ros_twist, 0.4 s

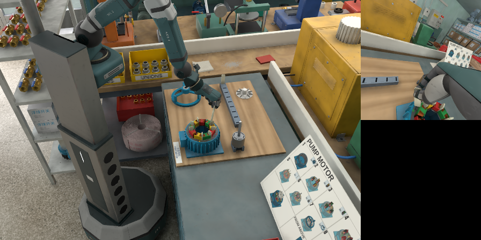R 275 -486 176, 25 -1 -97, 5 -100 3, 0, tips 14 40 123, 17 54 126, 6 44 63. Base. Camera -682 -1039 1113, 58 45 -68, 59 -81 -4

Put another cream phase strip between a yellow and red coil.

twist: {linear: {x: -0.052, y: -0.008, z: 0.037}, angular: {x: 0.00, y: 0.00, z: -0.09}}
gripper: {position: 0.000}
thumb: {thumb_x: 0.003, thumb_y: 0.000, thumb_z: 0.000}
index: {index_x: 0.000, index_y: 0.000, index_z: 0.000}
middle: {middle_x: 0.000, middle_y: 0.003, middle_z: -0.002}
cmd_vel: {linear: {x: 0.000, y: 0.000}, angular: {z: 0.000}}
